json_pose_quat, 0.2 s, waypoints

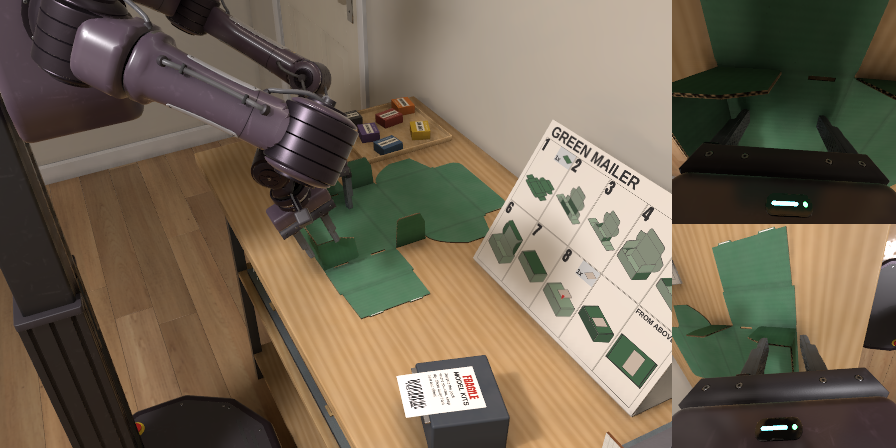R 380 -112 76, 34 1 -94, -94 -2 -34, 44. L 455 67 16, 0 -17 -98, 100 2 0, 96. Base. Camera 66 -1075 860, 27 76 -59, 92 -38 -6
{"right": {"position": [0.380, -0.112, 0.076], "rotation": [0.126, -0.703, 0.689, -0.121], "gripper": 0.044}, "left": {"position": [0.455, 0.067, 0.016], "rotation": [0.063, 0.698, 0.711, -0.061], "gripper": 0.096}, "base": [0.000, 0.000, 0.000]}

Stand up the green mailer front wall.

{"right": {"position": [0.387, -0.112, 0.072], "rotation": [0.125, -0.703, 0.690, -0.120]}, "left": {"position": [0.454, 0.069, 0.003], "rotation": [0.062, 0.700, 0.709, -0.061]}}
